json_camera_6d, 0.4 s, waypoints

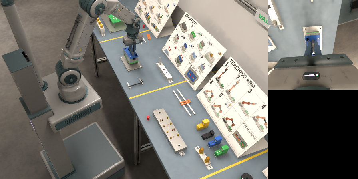R -11 -237 1628, -1 66 75, -92 28 -26, 9. Base. Camera 1160, 0 -67 -74
{"arm": {"position": [-0.011, -0.237, 1.628], "rotation": [0.386, 0.699, -0.602, -0.922, 0.285, -0.261], "gripper": 0.009}, "base": [0.000, 0.000, 0.000]}

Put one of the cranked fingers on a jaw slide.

{"arm": {"position": [-0.010, -0.236, 1.630], "rotation": [0.386, 0.699, -0.602, -0.923, 0.285, -0.260], "gripper": 0.019}, "base": [0.000, 0.000, 0.000]}
